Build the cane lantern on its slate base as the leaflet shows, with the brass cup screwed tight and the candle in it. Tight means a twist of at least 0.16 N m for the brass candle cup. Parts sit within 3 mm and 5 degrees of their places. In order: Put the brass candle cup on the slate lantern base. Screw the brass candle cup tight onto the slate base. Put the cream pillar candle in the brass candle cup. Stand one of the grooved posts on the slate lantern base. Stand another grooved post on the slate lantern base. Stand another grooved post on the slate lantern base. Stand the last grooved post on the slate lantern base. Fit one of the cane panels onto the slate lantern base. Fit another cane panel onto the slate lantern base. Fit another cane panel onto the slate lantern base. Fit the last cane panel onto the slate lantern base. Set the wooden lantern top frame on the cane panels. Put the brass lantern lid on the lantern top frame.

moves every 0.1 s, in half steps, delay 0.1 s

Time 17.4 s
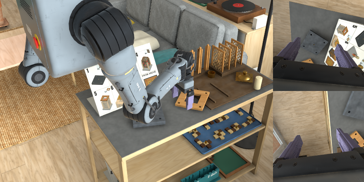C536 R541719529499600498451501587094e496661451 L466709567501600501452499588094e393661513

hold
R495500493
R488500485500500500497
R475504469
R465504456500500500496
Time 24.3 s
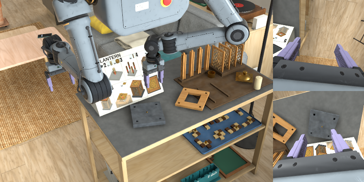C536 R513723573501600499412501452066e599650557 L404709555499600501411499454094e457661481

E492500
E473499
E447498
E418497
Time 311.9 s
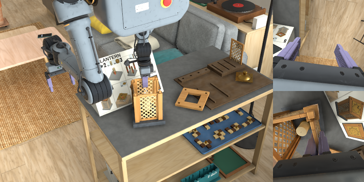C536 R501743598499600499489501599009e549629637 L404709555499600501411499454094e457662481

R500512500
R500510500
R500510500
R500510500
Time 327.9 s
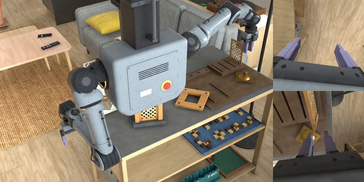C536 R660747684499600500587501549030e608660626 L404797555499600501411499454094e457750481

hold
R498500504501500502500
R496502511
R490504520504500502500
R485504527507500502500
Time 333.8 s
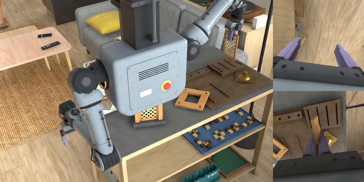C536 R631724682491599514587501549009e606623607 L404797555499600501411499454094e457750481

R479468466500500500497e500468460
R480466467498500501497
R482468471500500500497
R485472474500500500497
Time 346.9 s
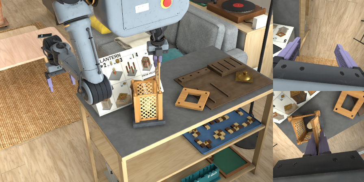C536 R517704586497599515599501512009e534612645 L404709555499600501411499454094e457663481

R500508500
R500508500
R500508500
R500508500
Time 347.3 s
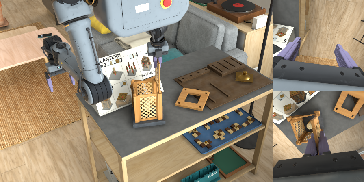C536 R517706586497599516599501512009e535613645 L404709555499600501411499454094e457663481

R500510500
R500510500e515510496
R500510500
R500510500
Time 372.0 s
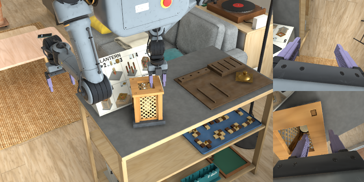C536 R516734585499600501599501511054e572634630 L404709555499600501411499454094e457662481

R500474500
R501456502
R504444502
R516446508
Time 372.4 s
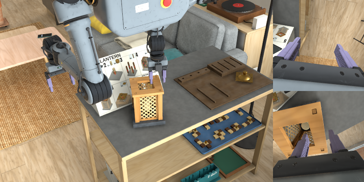C536 R517726585498600501599502511054e573632631 L404709555499600501411499454094e457662481

R533458517500502500500
R555478529500506500500
R569496538500506500500
R576502540500506500500
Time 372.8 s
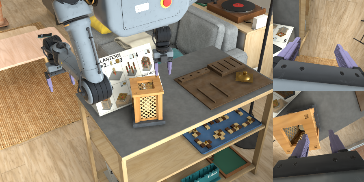C536 R526719590498600501600502508054e582625632 L404709555499600501411499454094e457662481

R576502540500506500503
R574502541500506500500
R574502541500506500500
R576500540500506500500
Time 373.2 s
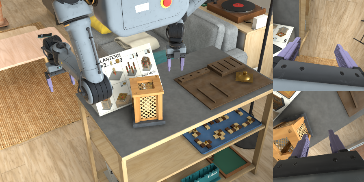C536 R542719599499600501600501503057e602612626 L404709555499600501411499454094e457662481

R573498540500506500495
R573500542500508500500
R576502543500508500500
R576500540501506502505
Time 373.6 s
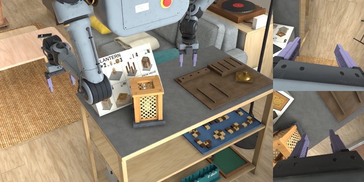C536 R559719609499600501600501498057e615600617 L404709555499600501411499454094e457662481

R576500540501506502500
R573500540500506500500
R573500540500506500500
R574500541500506500500
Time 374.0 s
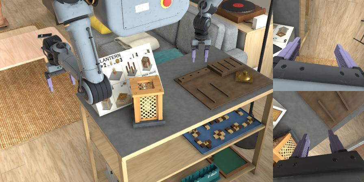C536 R576719618498600501600502493052e621591610 L404709555499600501411499454094e457662481

R576500543500506500500
R576500543500508500503
R576500543500508500500
R576500543500506500500
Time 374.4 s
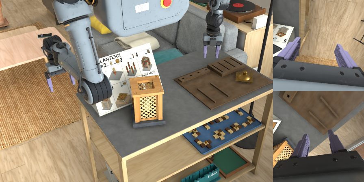C536 R593719627498600501599502488052e624585606 L404709555499600501411499454094e457662481

R574500541502506499500
R573502540502506499495
R573502540500506500500
R574502541500506500500
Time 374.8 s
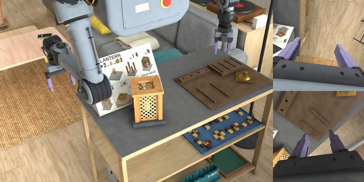C536 R609720636498600502599502483055e624584605 L404709555499600501411499454094e457662481

R574502541500506500505
R573502542500506500500
R573500542499506498500
R574500541500506497500
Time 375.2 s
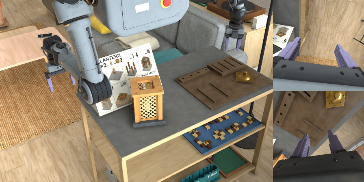C536 R626720646498600501598502479050e623586606 L404709555499600501411499454094e457662481

R573500540502508499500
R576500540500508500500
R574500541500506500503
R565500536502504499500
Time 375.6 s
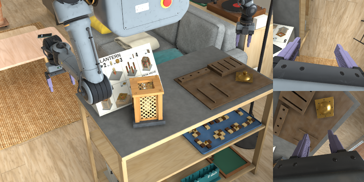C536 R643720655498600501596502473053e621592610 L404709555499600501411499454094e457662481

R552500528502504499496e478528524
R536500520
R519500515502502499500
R511502501
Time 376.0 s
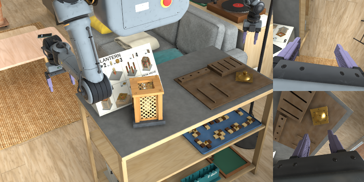C536 R653720661498600502596502471049e616598615 L404709555499600501411499454094e457662481

hold
hold
R500500500
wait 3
R500504500e498504501 L500502500e500506500
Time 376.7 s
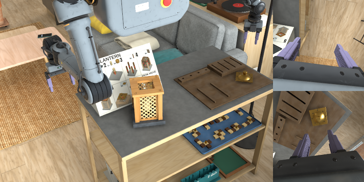C536 R654720661499600502596502471049e616599616 L404709555499600501411499454094e457662481

R500512500e498514501 L500512500e500514500
R498524501e500524500 L500524500e500526500
R500534500e500536500 L500534500e500536500
R499544498e498544501 L500542500e500540500
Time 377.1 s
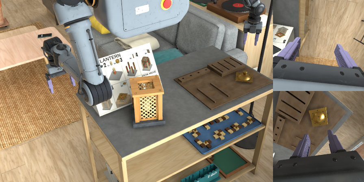C536 R654723661499600502596501471049e616602616 L404712555499600501411499454094e457665481

R500550497e495550504 L500548500e500540500
R500548500e495548504 L500548500e502540499
R501542502500500500500e498544501 L500544500e500540500
R501538502e500540500 L500540500e500540500
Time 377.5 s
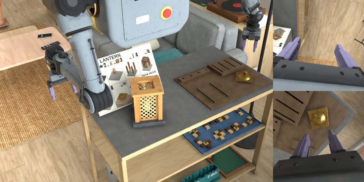C536 R654735661499600502596502471049e615615616 L404724555499600501411499454094e457676481

R500538500e500540500 L500540500e500540500
R500538500e502538499 L500538500e500540500
R502538499e500538500 L500538500e500540500
R500538500e500538500 L500538500e500540500
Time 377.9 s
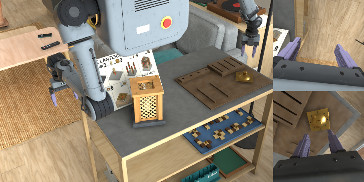C536 R654742661499600502596502471049e615622616 L404732555499600501411499454094e457683481

R500538500e500540500 L500538500e500540500
R500538500e500538500 L500538500e500540500
R502538499e500538500 L500538500e500540500
R500540500e500542500 L500540500e500540500
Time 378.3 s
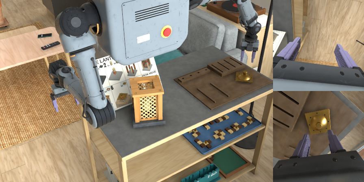C536 R654751661499600502596502471049e615630616 L404740555499600501411499454094e457692481

R500540500e500542500 L500540500e500540500
R500538500e500538500 L500538500e500540500
R500530500e503530498 L500530500e500540500
R500518500e505518496 L500518500e498530501
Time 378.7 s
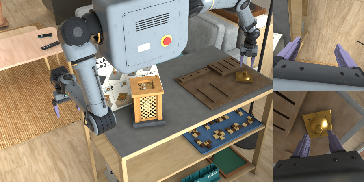C536 R654760661499600502596502471049e615639616 L404749555499600501411499454094e457701481

hold
hold
hold
hold
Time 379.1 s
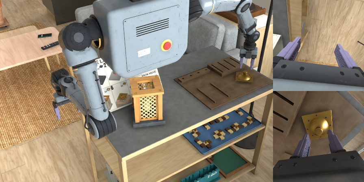C536 R654762661499600502596502471049e616641616 L404751555499600501411499454094e457704481

hold
R500504500500500500503
R500510500500500500496
R500516500
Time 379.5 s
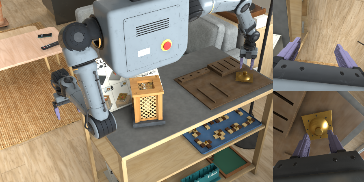C536 R654762661499600502596502471049e616642616 L404751555499600501411499454094e457704481

R500522500500500500493
R502526499500500500504
R500530500
R500528500
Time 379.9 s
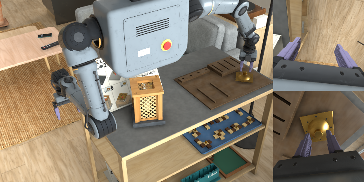C536 R654768661499600502596502471042e613646617 L404751555499600501411499454094e457704481

R500522500499500498497
R500514500
R500510500
hold
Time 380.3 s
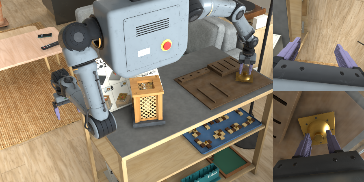C536 R654772661499600501596501471042e611652618 L404751555499600501411499454094e457704481

hold
R500500500500500500460
hold
R500500500
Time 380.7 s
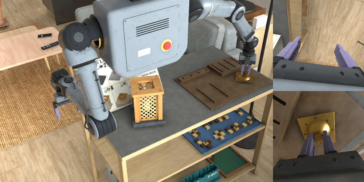C536 R654772661499600501596501471025e610653618 L404751555499600501411499454094e457704481

hold
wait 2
R500498500 L500496500
R500488500e502486499 L500488500e500490500
R501476502e502474499 L500478500e500476500
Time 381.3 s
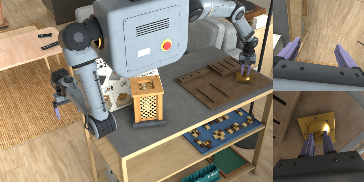C536 R654772660499600501596501471025e610653618 L404751555499600501411499454094e457704481

R501464502e502462499 L500466500e500466500
R500454500e506450498 L500456500e498462501
R502450499e506448498 L500454500e498460501
R501452502e504452499 L501456502e498460501
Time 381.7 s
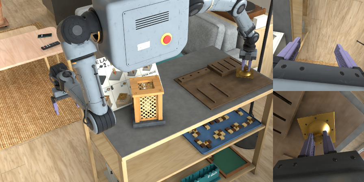C536 R654763660500600501596501471025e611645618 L404742555499600501411499454094e457698481

R498460501e500460500 L500462500e500460500
R500464500e500462500 L500464500e500460500
R502462499e502460499 L500462500e500460500
R501458502e502458499 L500460500e500460500
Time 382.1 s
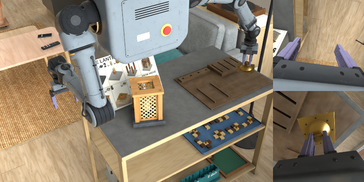C536 R654754660499600501596501471025e611635618 L404733555499600501411499454094e457689481

R501460502e500460500 L500462500e500460500
R500462500e500460500 L500462500e500460500
R500462500e502460499 L500462500e500460500
R500460500e502460499 L501462502e500460500
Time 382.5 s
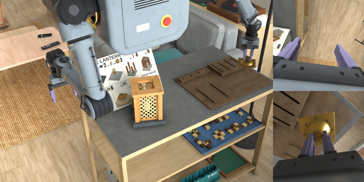C536 R654744661499600501596501471025e611624618 L404723555499600501411499454094e457678481

R500460500e502458499 L501462502e500460500
R500460500e502460499 L500462500e500460500
R501460502e502460499 L500462500e500460500
R501460502e500460500 L500462500e500460500
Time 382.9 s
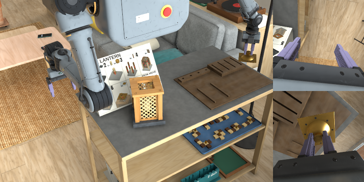C536 R654737660499600501596501471025e611618618 L404716555499600501411499454094e457671481

R498466501e497466500 L500466500e500460500
R500478500e494480499 L500478500e502464499
R500490500 L500490500
hold
